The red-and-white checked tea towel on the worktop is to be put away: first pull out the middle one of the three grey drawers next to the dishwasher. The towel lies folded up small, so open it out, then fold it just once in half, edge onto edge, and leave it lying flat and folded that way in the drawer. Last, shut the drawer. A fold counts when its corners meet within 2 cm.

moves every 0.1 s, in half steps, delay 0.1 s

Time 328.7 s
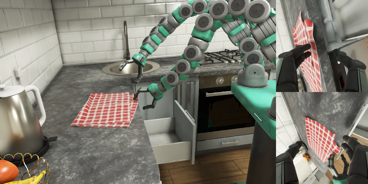C521 R483593568440569459568571520110t500436646i512563647m488563647e571504584 L497619525426561528557579478060t500539645i512462647m488462646e577520506

R529564490514498499500e499518484
R527564490512498499500
R523562489512500499500
R515558487510500499500
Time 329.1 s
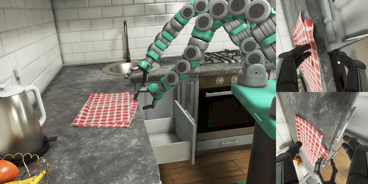C521 R490606566440572466566569530110t500436646i512563647m488563647e572507582 L497619525426561528557579478060t500539645i512462647m488462646e577520506

R505550488506502498500
R495542486504504498500
R491530488502504500500
R494522492500504500500
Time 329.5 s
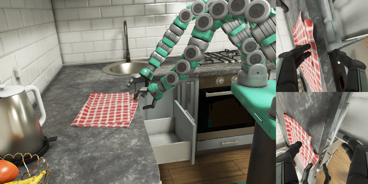C521 R491617564440574470567567533110t500436646i512563647m488563647e570513583 L497619525426561528557579478060t500539645i512462647m488462646e577520506

R496512494
hold
R500500500
hold
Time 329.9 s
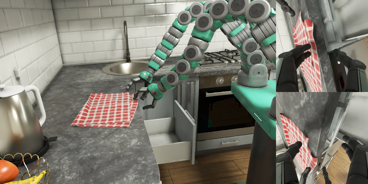C521 R490620563440574471567567532110t500436646i512563647m488563647e568516584 L497619525426561528557579478060t500539645i512462647m488462646e577520506

Rt500501500
R496504498t500507500i500495500m500496500 L504502500
R488508493t500506500 L510508499
R483510489t500504500i500495500m500496500 L512510499
R481512491i500495500m500496500 L508510500
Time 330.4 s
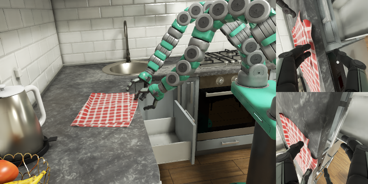C521 R488621561440574471567567532100t500442646i512558647m488559647e567517582 L499621524426561528557579478060t500539645i512462647m488462646e578521507

R482512493t500501500i500495500m500496500 L504508500
R484510495t500502500i500495500m500496500 L502506500
R488504495t500503500i500495500m500496500 L502504500
R494502496t500503500i500495500m500496500
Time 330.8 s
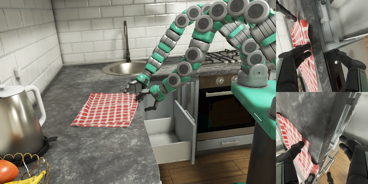C521 R485623560440574471567567532094t500443646i512553647m488555647e564520581 L499622524426561528557579479060t500539645i512462647m488462646e578522507

R496498498t500503500i500495500m500496500
R496496498t500503500i500495500m500496500
R498496498t500504500i500495500m500496500
R502496498t500504500i500495500m500496500
